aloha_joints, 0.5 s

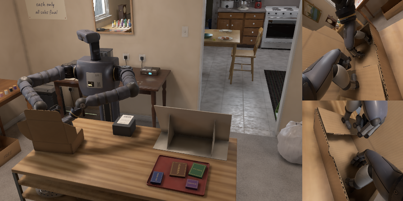R joints 90 36 -101 89 80 -43 16, 612 -93 17, 0 0 -100, 75 67 0, 47, tips 14 14 124, 20 76 125, 4 76 125, -13 77 121, -28 80 110. L joints 92 27 -97 85 86 -40 -11, 627 5 75, 26 0 -96, -38 92 -10, 6, tips 16 -21 106, 21 -42 64, 7 -44 74, -10 -40 66, -21 -39 60. Torso joints 653. Base. Camera 1844 808 945, -88 -20 -43, -21 98 -3
[1.607, 0.474, -1.686, 1.485, 1.503, -0.699, -0.189, 0.06, 0.016, -0.021, 0.106, 0.021, -0.042, 0.064, 0.007, -0.044, 0.074, -0.010, -0.040, 0.066, -0.021, -0.039, 0.060, 1.569, 0.634, -1.764, 1.555, 1.402, -0.745, 0.282, 0.49, 0.014, 0.014, 0.124, 0.020, 0.076, 0.125, 0.004, 0.076, 0.125, -0.013, 0.077, 0.121, -0.028, 0.080, 0.110, 0.653, 0.000, 0.000, 0.000]

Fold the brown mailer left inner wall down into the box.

[1.671, 0.593, -1.567, 1.505, 1.709, -0.795, -0.386, 0.07, 0.017, -0.021, 0.106, 0.021, -0.042, 0.064, 0.007, -0.044, 0.074, -0.010, -0.041, 0.066, -0.021, -0.039, 0.060, 1.541, 0.627, -1.777, 1.542, 1.381, -0.722, 0.284, 0.33, 0.016, 0.022, 0.124, 0.021, 0.074, 0.125, 0.004, 0.076, 0.125, -0.013, 0.077, 0.121, -0.028, 0.080, 0.110, 0.648, 0.000, 0.000, 0.000]
